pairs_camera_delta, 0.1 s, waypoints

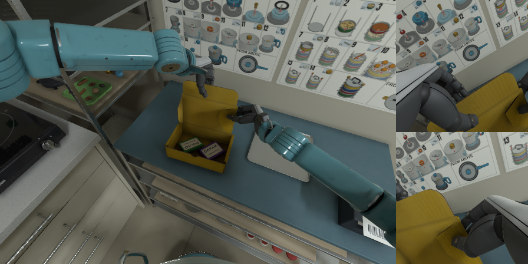R 112 -57 637, -82 -5 57, 46 -64 61, 0, tips 15 39 123, 21 53 125, 2 54 124. L 29 -140 592, 24 56 79, -32 81 -49, 34, tips 16 -21 125, 21 -70 125, 4 -70 125. Base. Head 0 52. Camera 621, 0 -62 -79

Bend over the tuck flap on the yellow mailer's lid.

R: position x=-1 y=+1 z=+0 rotation rx=-0.2 ry=-0.3 rz=-0.5 thumb thumb_x=+7 thumb_y=+23 thumb_z=-11 index index_x=-1 index_y=-13 index_z=-5 middle middle_x=+3 middle_y=-11 middle_z=-7 | L: position x=-1 y=-1 z=+0 grip=-9 thumb thumb_x=-1 thumb_y=-5 thumb_z=+0 index index_x=+0 index_y=+5 index_z=+0 middle middle_x=+0 middle_y=+5 middle_z=+0 | base forward=+0 left=+0 turn_left=+0.0 | head pan=+0.1 tilt=+0.0
